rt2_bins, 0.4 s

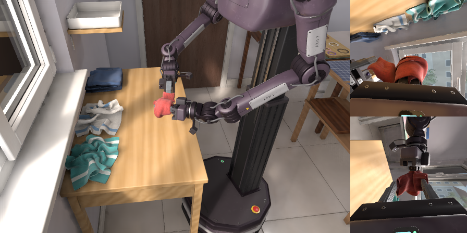R 335 -63 952, 38 91 -17, 7 16 99, 64. L 394 -26 958, 79 -60 -7, 60 75 28, 4. Base. Camera 633 753 1577, -29 -72 -64, -93 37 0

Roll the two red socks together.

0 119 110 130 128 128 128 91 128 128 128 128 128 128 255 128 128 128
